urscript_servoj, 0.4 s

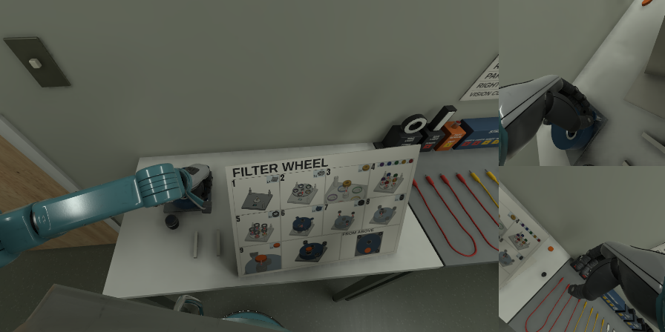R joints 40 57 5 99 71 -98 -11, 468 -438 343, 0 0 -100, 92 39 0, 34, tips 15 22 125, 24 72 125, 6 71 125. L joints 30 48 -56 123 14 -75 62, 418 197 80, 0 0 -100, -100 3 0, 17, tips 15 -29 124, 23 -61 125, 6 -61 125. Torso joints 371. Base. Head 10 52. Camera 121 13 620, 60 11 -79, 18 -98 0
servoj([0.6931, 0.9885, 0.0900, 1.7353, 1.2425, -1.7126, -0.1948]) # right
rq_move(163) # right
set_thumb([0.015, 0.022, 0.125]) # right
set_index([0.024, 0.072, 0.125]) # right
set_middle([0.006, 0.071, 0.125]) # right
servoj([0.5211, 0.8319, -0.9811, 2.1381, 0.2479, -1.3031, 1.0899]) # left
rq_move(210) # left
set_thumb([0.015, -0.029, 0.124]) # left
set_index([0.023, -0.061, 0.125]) # left
set_middle([0.006, -0.061, 0.125]) # left
set_torso([0.371])
set_base([0.000, 0.000, 0.0000])
set_head([0.1806, 0.9093])

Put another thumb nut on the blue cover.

set_thumb([0.015, 0.022, 0.124]) # right
servoj([0.5093, 0.8260, -0.9866, 2.1171, 0.2310, -1.2813, 1.0921]) # left
rq_move(249) # left
set_thumb([0.015, -0.043, 0.120]) # left
set_index([0.023, -0.056, 0.124]) # left
set_middle([0.006, -0.053, 0.122]) # left
